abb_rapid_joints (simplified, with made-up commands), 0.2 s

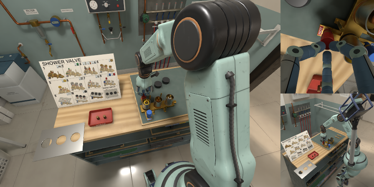R joints -4 24 104 -1 45 -161, 471 33 101, -1 0 -100, -97 25 1, 9, tips 0 -13 146, 11 6 147, -11 6 146. Torso joints 285. Base. Head -17 52. Camera 44 188 669, 59 -18 -78, -30 -96 0
MoveAbsJ [-4.1,24.0,104.0,-1.0,45.2,-160.7], v10, fine, tool0;
g_MoveTo 9.2;
Set_thumb [0.0,-12.5,146.2];
Set_index [10.9,6.3,147.1];
Set_middle [-11.2,6.0,146.2];
Set_torso [284.8];
Set_base [0.0,0.0,0.0];
Set_head [-17.2,51.6];

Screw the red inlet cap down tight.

MoveAbsJ [-4.1,25.3,104.5,-1.1,43.5,-163.3], v60, fine, tool0;
g_MoveTo 9.7;
Set_thumb [0.0,-11.8,145.9];
Set_index [10.7,6.6,147.0];
Set_middle [-11.7,5.9,147.0];
Set_base [-0.1,0.1,0.0];
